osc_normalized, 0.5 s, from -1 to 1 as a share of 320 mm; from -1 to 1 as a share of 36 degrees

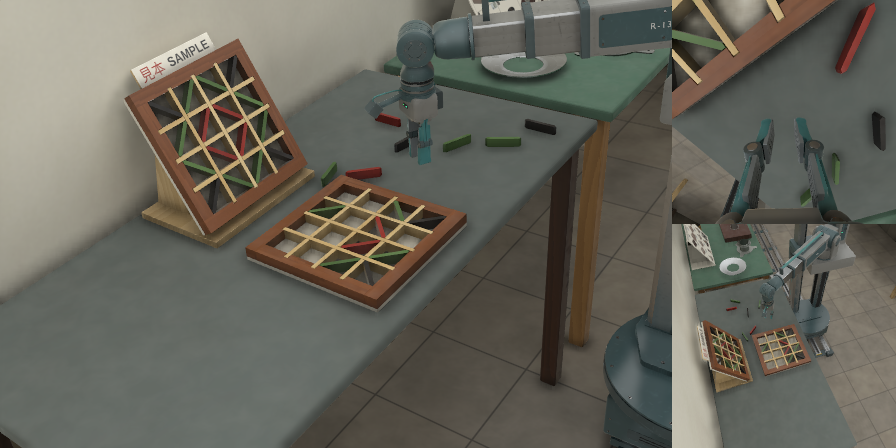R 370 -514 76, 1 0 -100, -49 -87 -1, 24. Camera 1592 309 910, -63 -54 -56, -61 79 -9

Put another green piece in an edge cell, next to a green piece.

[-0.380, -0.030, -0.026, -0.003, -0.002, 0.135, 0.50]
